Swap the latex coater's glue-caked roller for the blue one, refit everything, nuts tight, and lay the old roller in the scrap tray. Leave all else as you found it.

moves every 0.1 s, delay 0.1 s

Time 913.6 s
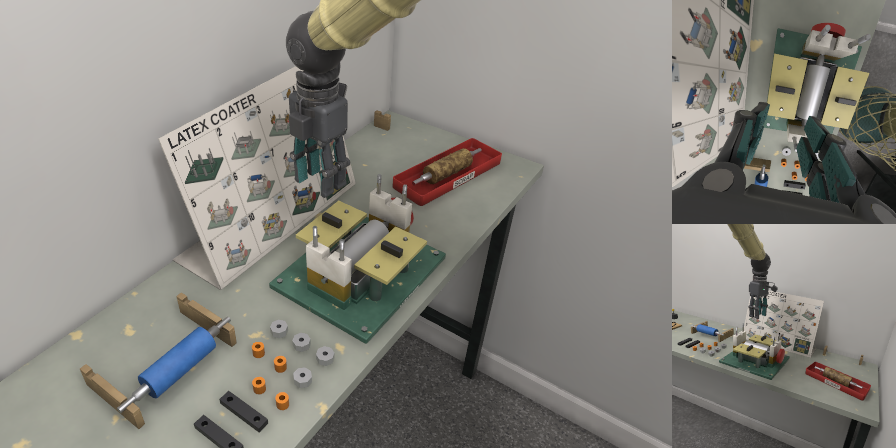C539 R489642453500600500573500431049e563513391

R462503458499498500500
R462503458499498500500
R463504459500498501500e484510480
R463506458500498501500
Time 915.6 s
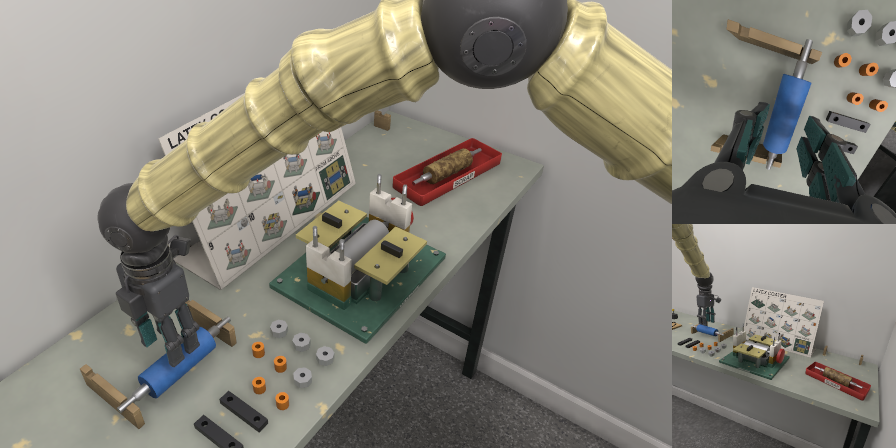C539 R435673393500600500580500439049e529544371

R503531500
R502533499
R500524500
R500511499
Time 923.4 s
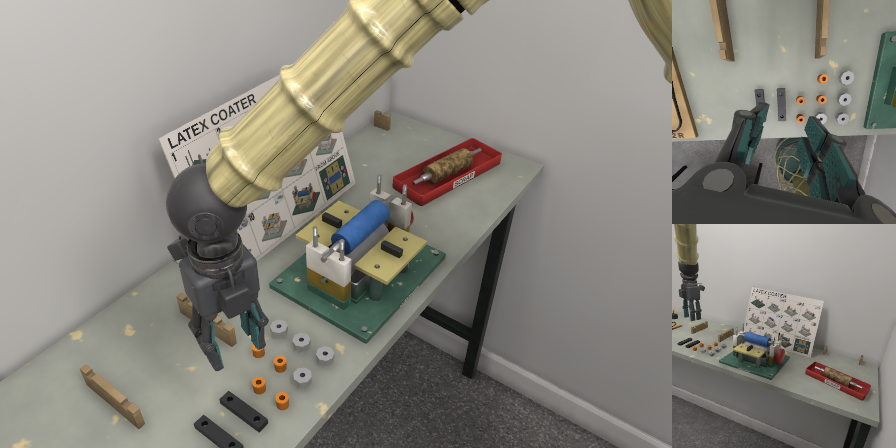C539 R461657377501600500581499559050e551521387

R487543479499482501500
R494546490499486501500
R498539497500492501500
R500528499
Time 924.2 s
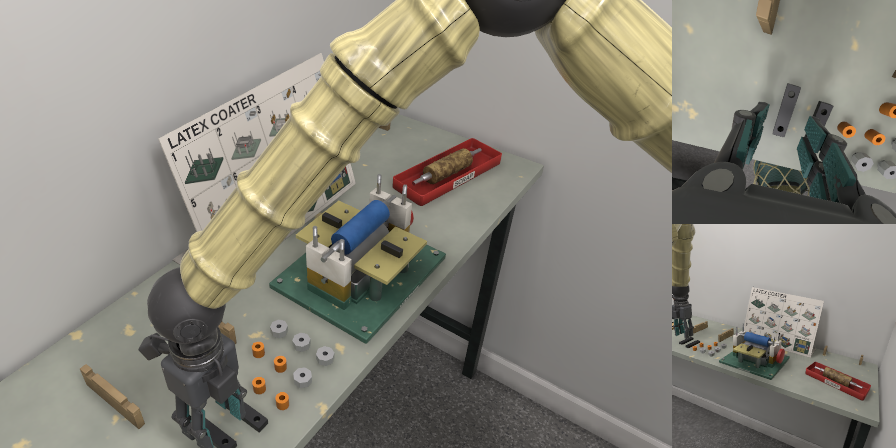C539 R455683366500600500561500579050e536538385

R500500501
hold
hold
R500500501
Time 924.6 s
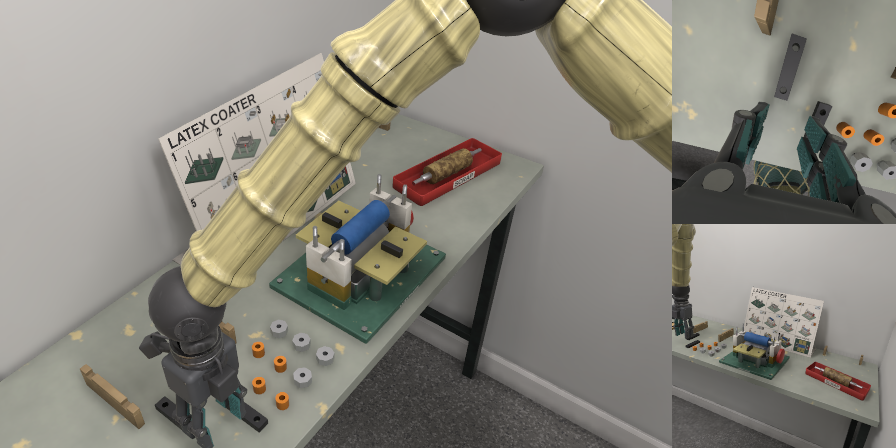C539 R455683367500600500561500579050e536538386

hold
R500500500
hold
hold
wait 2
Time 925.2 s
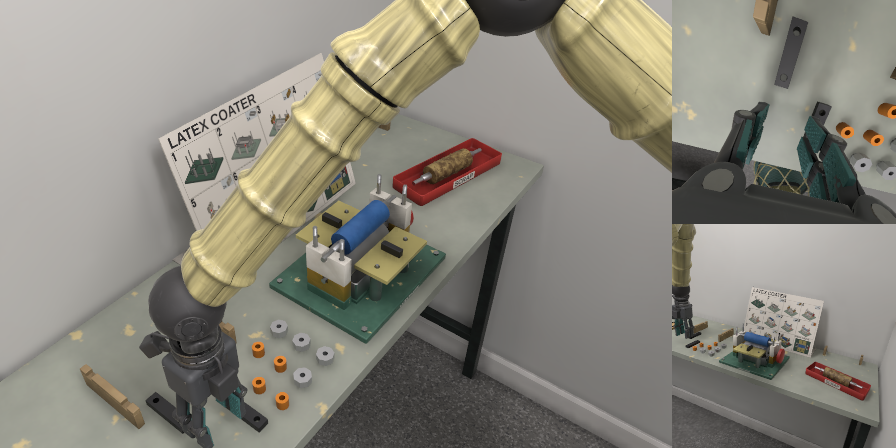C539 R455683367500600500561500579050e536538386

hold
hold
hold
R500499499
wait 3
R485500506499500499480
R470501512
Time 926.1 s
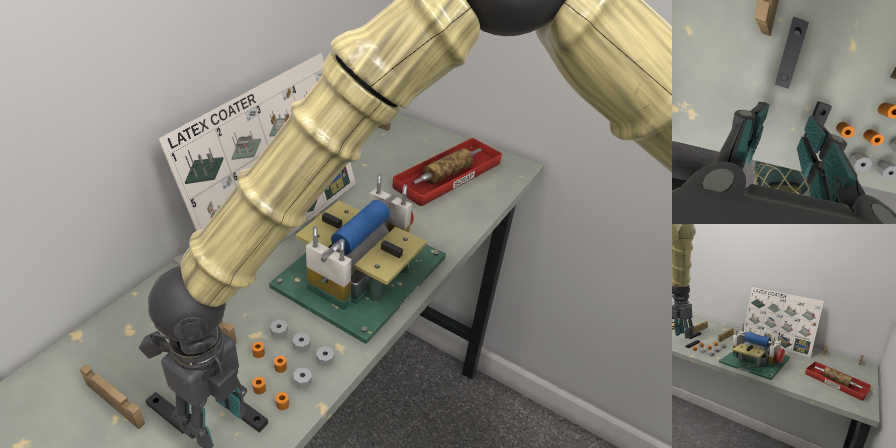C539 R455683367500600500561500579049e536538385

R463503516500500500500e486525510
R465506515e485526508
R476513510
R488521504
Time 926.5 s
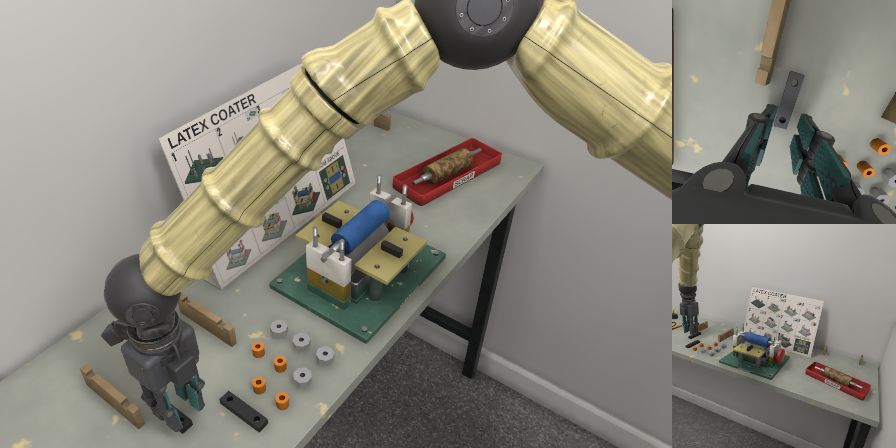C539 R439684374501600500561500579030e531548390

R496521501
R499514500
R500506500
hold
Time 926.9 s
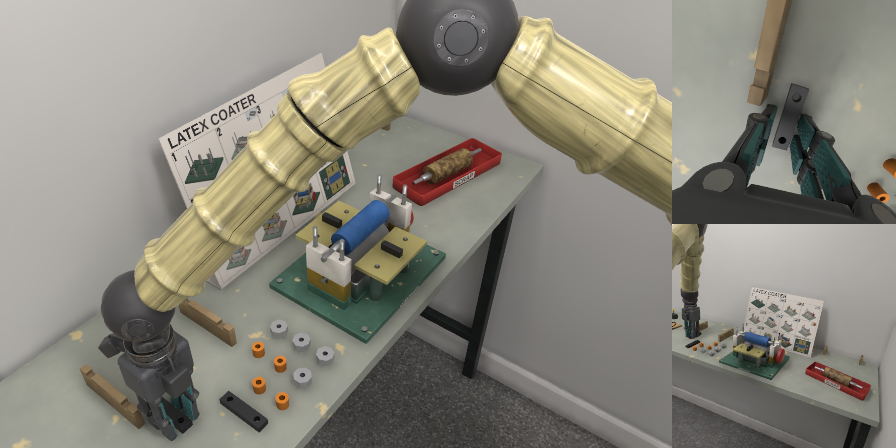C539 R437692374500600500561500579030e527555390

hold
hold
R500499500500500500470
hold
hold
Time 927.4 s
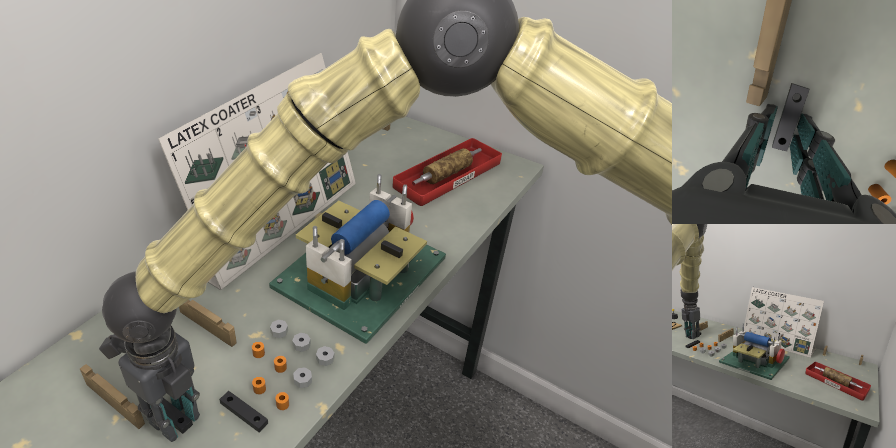C539 R437692374500600500561500579029e527555390

hold
hold
hold
R501491500
R501474500
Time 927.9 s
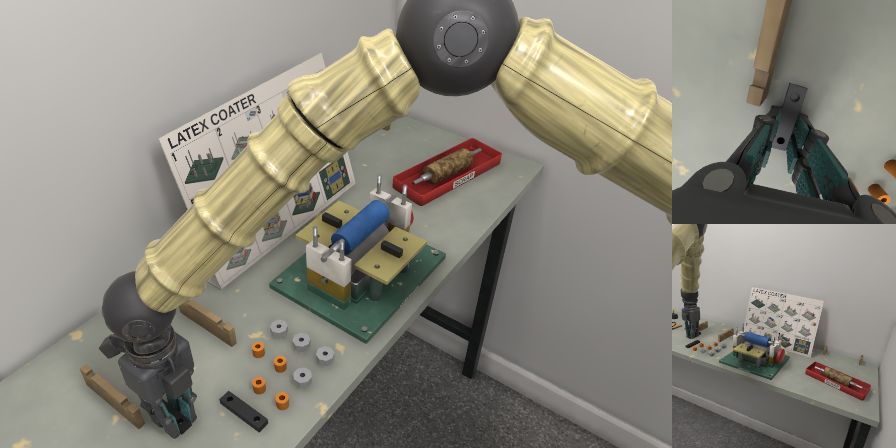C539 R437692374500600500561500579019e527555390

R503457502
R506448506e521469507
R511447511e525468512
R515449517e528468514
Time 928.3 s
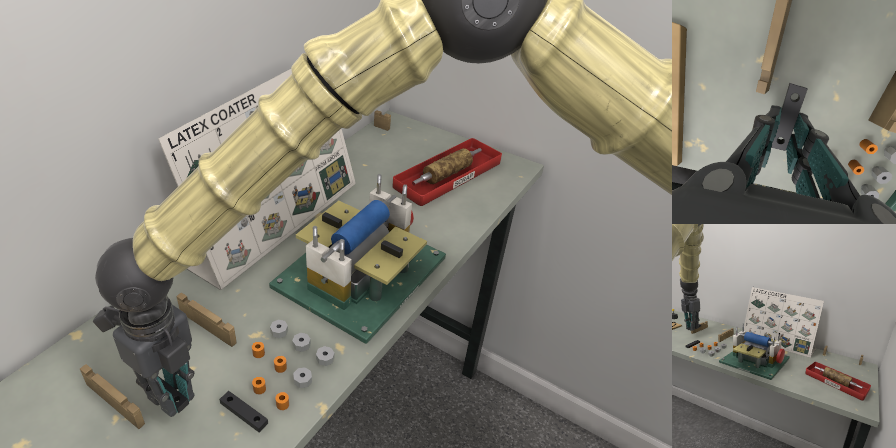C539 R439676375500600500561500579019e533545391

R520453522e530468516
R525457527e533470519
R529462531e534472521
R531467534e535475523
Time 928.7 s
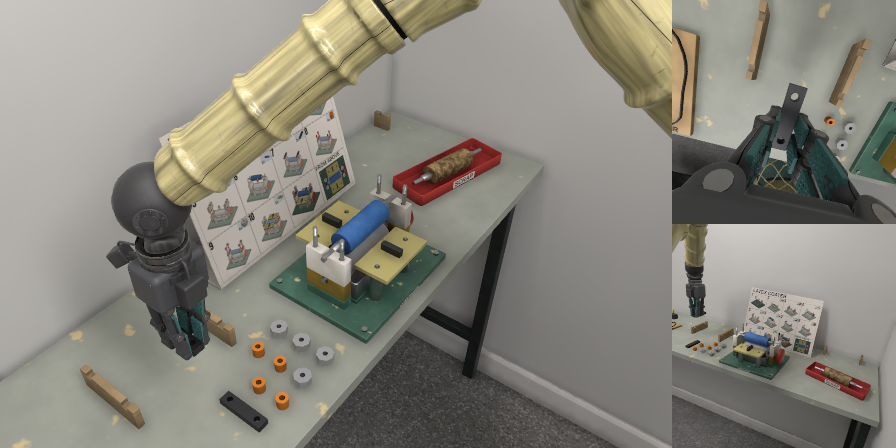C539 R447656384499600500561501579019e546531397

R533472537e536477524
R536477538e537481524
R537480540e537483525
R537483540e537485525
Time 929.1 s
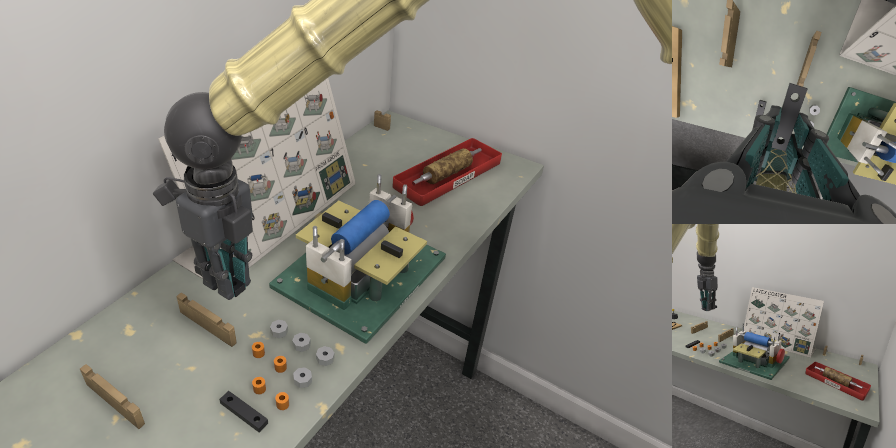C539 R461643400499600500561501579019e562520408

R537486541e537488524
R538489541e537490523
R538491542e537492523
R539492542e537494523
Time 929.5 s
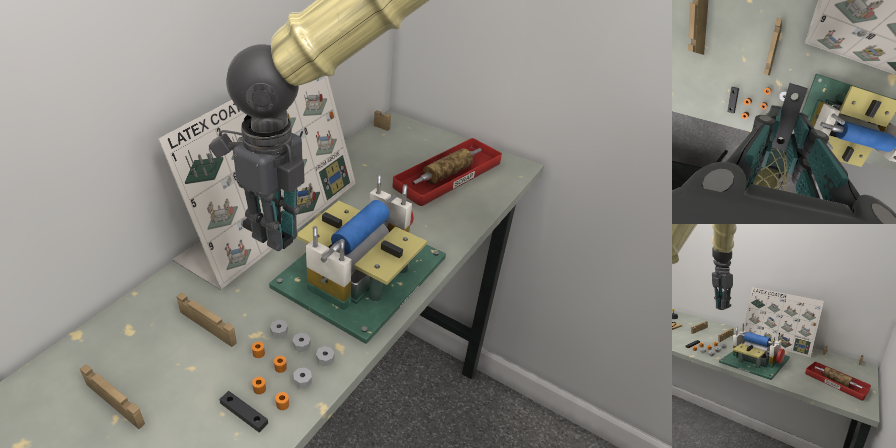C539 R477637417499600500561501579019e579515418

R539494542e537496523
R539496542e536497522
R539497542e536499521
R538498542e536501520
